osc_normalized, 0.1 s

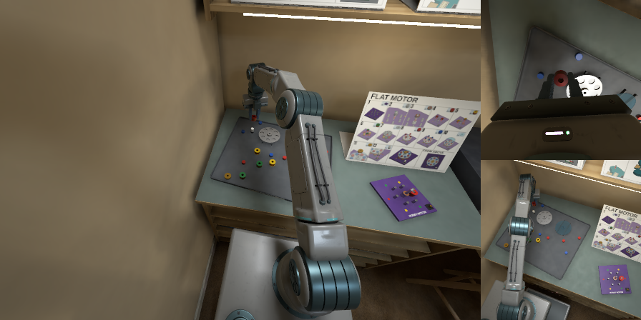R 715 224 84, 0 0 -100, 38 -92 0, 27. Base. Camera -3 164 683, 59 10 -80, 18 -98 0

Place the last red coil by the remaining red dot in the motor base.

[-0.073, -0.140, 0.037, -0.006, -0.004, -0.054, 0.60, 0.000, 0.000, 0.000]
